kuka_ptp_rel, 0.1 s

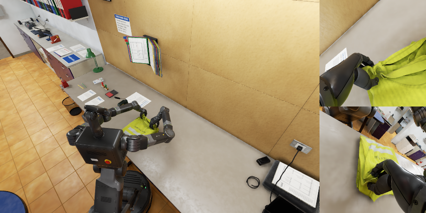R joints 54 42 -48 69 100 -99 -99, 459 -272 69, -3 6 -100, -47 88 7, 23, tips 15 31 124, 21 68 125, 4 70 125, -12 65 122, -28 67 109. L joints 79 -11 -89 37 70 -58 21, 591 -117 69, -18 11 -98, -84 50 21, 31, tips 15 -26 124, 21 -72 125, 4 -72 125, -12 -67 122, -28 -69 109. Torso joints 280. Base. Camera -596 -562 1359, 72 15 -68, 16 -99 -6

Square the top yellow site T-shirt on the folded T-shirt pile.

R: PTP_REL {A1 0.26, A2 -0.02, A3 0.04, A4 -0.23, A5 0.04, A6 -0.26, A7 -0.04}
R: GRIP(24.5)
R: SET_thumb({thumb_x -0.2, thumb_y -1.0, thumb_z 0.2})
L: PTP_REL {A1 0.16, A2 -0.45, A3 0.20, A4 -0.81, A5 0.20, A6 -0.08, A7 -0.47}
L: GRIP(30.7)
